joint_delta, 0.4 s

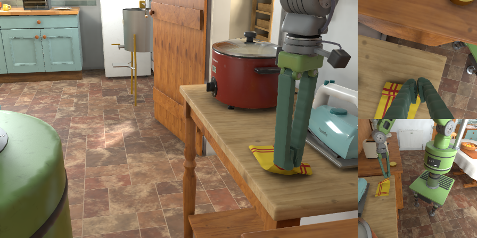R joints 25 46 96 0 38 87, 608 -254 943, 0 0 -100, -92 39 0, 1. Torso joints 97. Camera -81 -431 1287, 78 50 -36, 54 -84 1

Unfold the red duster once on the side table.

R516521526497449700499
